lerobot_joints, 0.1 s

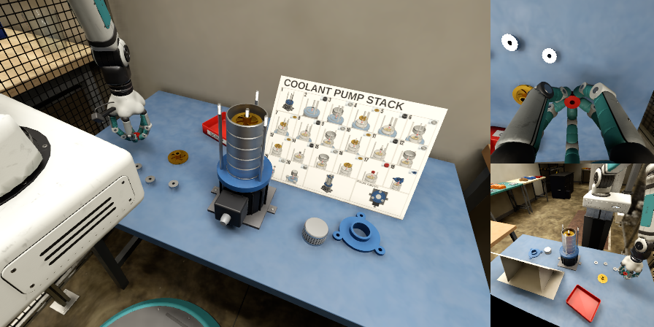R joints -37 54 103 1 23 -3, 462 303 77, -1 0 -100, 78 63 -1, 20, tips 0 -17 146, 16 -5 146, 10 15 146, -11 15 145, -17 -6 146. Torso joints 804. Base. Camera 34 -304 584, 66 33 -68, 48 -88 3
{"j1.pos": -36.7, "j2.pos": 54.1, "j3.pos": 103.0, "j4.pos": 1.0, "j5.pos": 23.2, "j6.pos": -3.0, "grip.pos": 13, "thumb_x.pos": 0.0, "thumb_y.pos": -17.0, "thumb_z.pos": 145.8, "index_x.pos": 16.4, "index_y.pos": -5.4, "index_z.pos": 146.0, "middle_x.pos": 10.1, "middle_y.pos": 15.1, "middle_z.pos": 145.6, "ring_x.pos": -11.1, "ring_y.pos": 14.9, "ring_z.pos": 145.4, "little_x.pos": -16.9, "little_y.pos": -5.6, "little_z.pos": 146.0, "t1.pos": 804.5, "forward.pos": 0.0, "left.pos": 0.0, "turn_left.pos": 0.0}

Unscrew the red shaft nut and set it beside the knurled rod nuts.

{"j1.pos": -36.9, "j2.pos": 59.6, "j3.pos": 100.2, "j4.pos": 0.0, "j5.pos": 20.2, "j6.pos": 4.6, "grip.pos": 3, "thumb_x.pos": 0.0, "thumb_y.pos": -7.2, "thumb_z.pos": 140.3, "index_x.pos": 2.6, "index_y.pos": -2.6, "index_z.pos": 138.3, "middle_x.pos": 3.1, "middle_y.pos": 4.1, "middle_z.pos": 139.6, "ring_x.pos": -4.1, "ring_y.pos": 2.9, "ring_z.pos": 138.4, "little_x.pos": -1.9, "little_y.pos": 0.4, "little_z.pos": 137.0, "t1.pos": 804.5, "forward.pos": -0.1, "left.pos": -0.2, "turn_left.pos": 0.0}
